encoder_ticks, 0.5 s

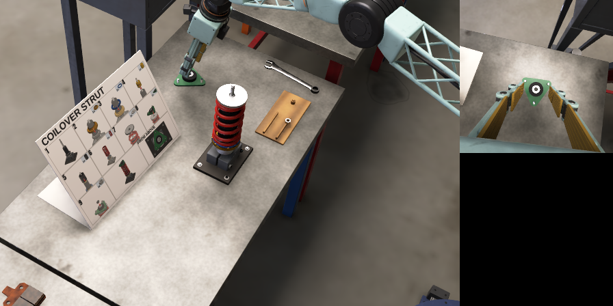R joints 12 75 40 6 50 -20, 1177 -213 75, 25 2 -97, 9 -100 0, 72. Torso joints 155. Camera 431 1146 1520, 25 -59 -77, -87 -48 9
2182,2906,2504,2111,2622,1822,72,155

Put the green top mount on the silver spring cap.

2181,2909,2519,2111,2601,1820,72,155
